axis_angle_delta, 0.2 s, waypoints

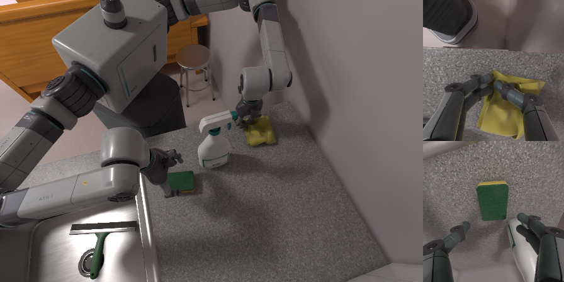R 474 -298 1002, 25 21 -95, -56 83 4, 81, tips 0 -50 145, 12 49 147, -12 48 147. L 570 26 926, 1 8 -100, 71 70 6, 1, tips 0 9 143, 12 -10 145, -12 -8 145. Camera 663 -423 1602, -23 41 -88, 88 47 -1

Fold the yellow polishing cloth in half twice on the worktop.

right position: 0.0 0.0 0.0; gripper: 8.1; thumb: 0.0 0.0 0.0; index: 0.0 0.0 0.0; middle: 0.0 0.0 0.0
left position: 0.0 0.0 0.4; rotation: 0.53 0.82 -0.21 0.1; gripper: 0.5; thumb: 0.0 0.2 0.1; index: 0.0 -0.1 0.0; middle: 0.0 -0.2 0.1
